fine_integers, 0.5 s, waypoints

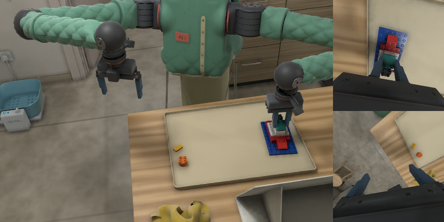R 729 -103 263, 0 0 -100, 0 100 0, 110. L 597 405 78, 0 0 -100, 27 -96 0, 30. Camera 1605 334 1067, -69 -23 -68, -25 97 -8
72855,-10329,26287,-1,-31395,39,11000,59732,40450,7841,-31113,-4222,-17,3035

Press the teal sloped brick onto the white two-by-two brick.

72811,-10299,26330,-3,-31409,20,11000,59543,40398,6641,-31115,-4247,34,2096
